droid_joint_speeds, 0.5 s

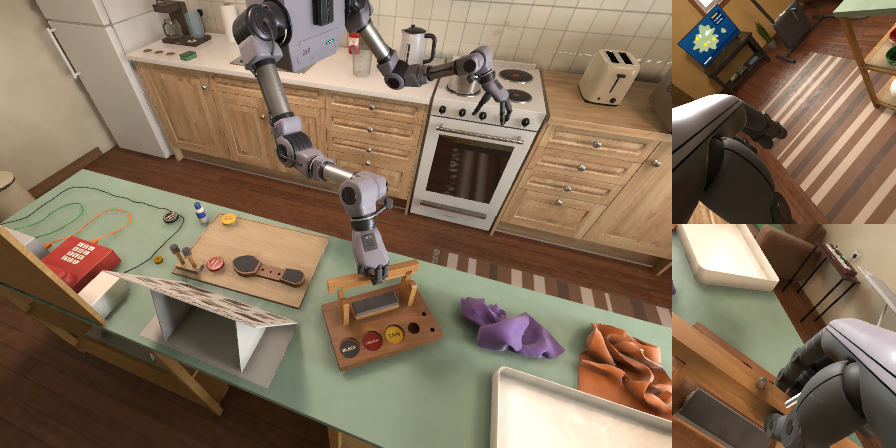R joints 29 14 70 -7 -67 32, 626 -443 192, 1 0 -100, 83 -56 1, 13, tips 15 32 124, 22 60 125, 5 60 125, -12 43 56, -28 40 51. L joints 24 25 91 25 -78 0, 592 424 256, 0 0 -100, -100 0 0, 96, tips 15 12 123, 26 -105 124, 5 -106 125, -16 -106 122, -40 -102 103. Torso joints 757. Base. Camera 856 -889 892, -43 54 -72, 79 62 -1

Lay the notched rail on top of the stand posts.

[0.07, -0.05, -0.30, -0.08, 0.25, 0.04, 1.00, 0.000, 0.000, 0.000, 0.000, 0.000, 0.000, 0.000, 0.000, 0.000, 0.000, 0.000, 0.000, 0.000, 0.000, 0.000, 0.00, 0.00, 0.00, 0.00, 0.00, 0.00, 0.00, 0.000, 0.000, 0.000, 0.000, 0.000, 0.000, 0.000, 0.000, 0.000, 0.000, 0.000, 0.000, 0.000, 0.000, 0.000, 0.000, 0.000, 0.000, 0.000]
